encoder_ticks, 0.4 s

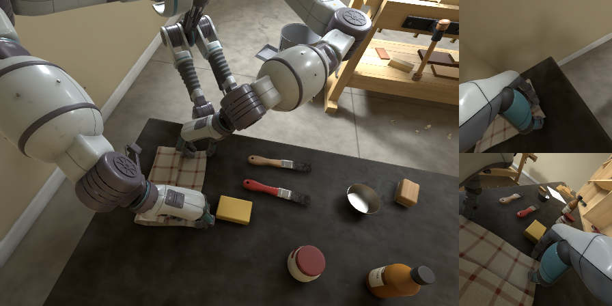R joints -20 114 34 91 138 -41 -59, 743 -461 22, -1 0 -100, 60 80 -1, 30, tips 21 32 154, 30 82 155, 6 83 154. L joints 118 0 -90 83 110 -64 -52, 573 -335 22, 0 -1 -100, 61 79 -1, 30, tips 22 -32 153, 30 -83 155, 6 -83 154. Torso joints 279. Camera 963 -500 621, -46 33 -82, 54 84 3
1816,3344,2438,3083,3618,1584,1379,30,21,32,154,30,82,155,6,83,154,3386,2052,1027,2996,3297,1325,1462,30,22,-32,153,30,-83,155,6,-83,154,279

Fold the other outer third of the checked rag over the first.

1812,3339,2441,3082,3621,1584,1372,13,21,42,153,30,72,154,6,75,154,3385,2048,1024,2993,3294,1325,1463,17,21,-39,153,30,-74,154,6,-76,155,278
